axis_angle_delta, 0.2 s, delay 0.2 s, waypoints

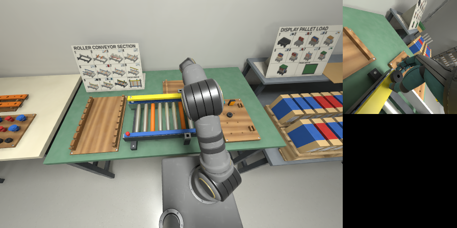R 519 -58 937, 0 1 -100, 12 -99 -1, 36, tips 13 15 105, 20 63 105, 5 64 106. Base. Camera 11 154 1466, 57 -4 -82, -7 -100 0

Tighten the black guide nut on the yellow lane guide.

position: 0.0 0.2 0.0; rotation: 0.00 -0.01 1.00 54.8; gripper: 3.6; thumb: -0.1 0.0 0.0; index: 0.0 0.0 0.0; middle: 0.0 0.0 0.0
base: 0.0 0.1 0.0
